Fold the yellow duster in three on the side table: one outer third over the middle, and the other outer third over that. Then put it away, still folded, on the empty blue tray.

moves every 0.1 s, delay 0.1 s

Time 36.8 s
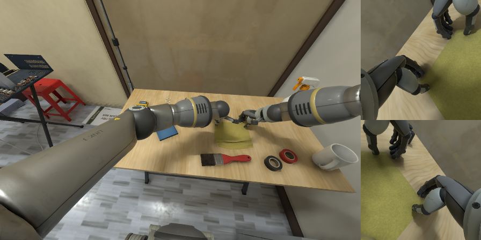C549 R587626357500600499475501597027t512519605i517558605m504559605r489559602l477560591e605523287 L552626359499600499464499407026t512480604i518441605m503441605r489441602l477439592e473563306

hold
Rt501501500 Lt501501500
hold
Rt501505500i500497500m500497500r500496500l500496500 Lt501497500i500503500m500503500r500503500l500503500
R500507499t500506500i500496500m500495500r500495500l500494500 Li500504500m500504500r500504500l500505500
Ri500496500r500495500 L500505501m500504500r500504500l500505500
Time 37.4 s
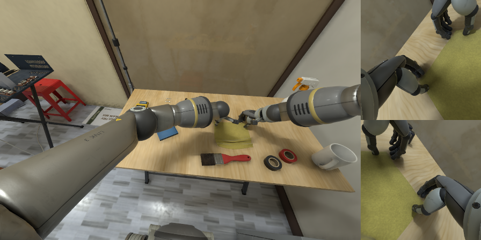C549 R587626357500600499475501597026t512519605i517557605m504557605r489557602l476558591e605523288 L552626359500600499463499407025t511479604i518442605m503443605r489442602l476441592e473563306

R499507499t501501500i500495500m500495500r500495500l501495500 Lt501496500i500505500m500505500r500504500l500506500
R499507499i500495500m500495500r500495500l501495500 L501505501t501496500i500505500m500505500r500504500l500506500
R499507499i500495500m500495500r500495500 Lt501496500i500505500m500505500r500504500l501506500
R499507498i500494500m500495500r500494500l500496500 L501506500t501495500i500506500m500505500r500505500l501506500
Ri500494500m500495500r500494500l500496500 Li500506500m500505500r500505500l500506500
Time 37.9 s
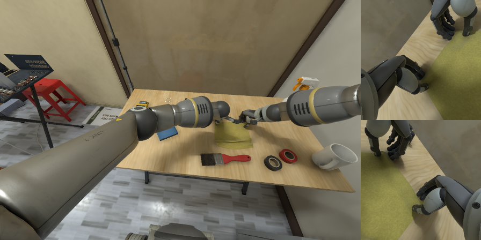C549 R586626358500600499475501597020t511519605i517553606m504549605r489549602l477551591e605523287 L552626359500600499464499407016t512476604i518446606m503450605r489449602l477450592e474563306

R499507497i501493500m500495500r500494500l500496500 L501506499t501495500i500507499m500505500r500505500l500506500
Ri501492499m500495500r500494500l500496500 Lt500495500i500508499m500505500r500505500l500506500
Ri500491499m500495500r500494500l500496500 L500506498t500495500i500508499m500505500r500505500l500505499
Ri500491498m500495500l500496500 Lt501495500i500506500m500505500r500505500
R500507498i500492498m500495500l500495500 Lt502495500i500505499m501506500r500505500
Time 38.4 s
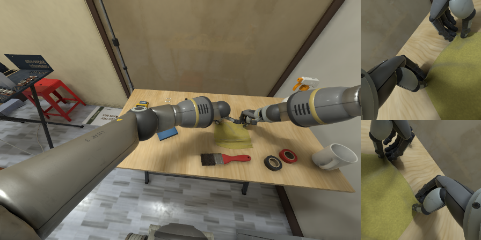C549 R586626357500600500475500597011t512521605i518546607m503542606r489540603l477544592e605523287 L553626359500600499463499407001t511470604i518455606m503457605r489457602l477459592e474563306

Rt501507499i500495498m500499499 Lt502500500i500506499r500505500
Rt501512498i499496499m500499499 Lt502495499i500503499m500502499
Rt502518496i499494497m500498498 Lt502489497i499505498m500503498
Ri499495498m500497499 Lt502483494i499508497m500504497
Lt503483494
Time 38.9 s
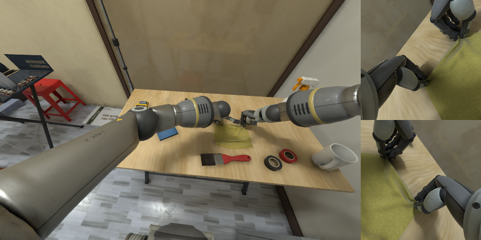C549 R586626357500600499475501597000t512528604i517539604m503539605r489539603l477540592e604523287 L553626359500600499463499407000t511470605i518458605m503459606r489462602l476460591e474563306

hold
Rt502513496i500493497m501496498
hold
R501502499500500500500 L499501499501500500500e497497502
R500494497502500500500t502514496 L499494498502500500500
R500486492505500499500 L499485494504500500500
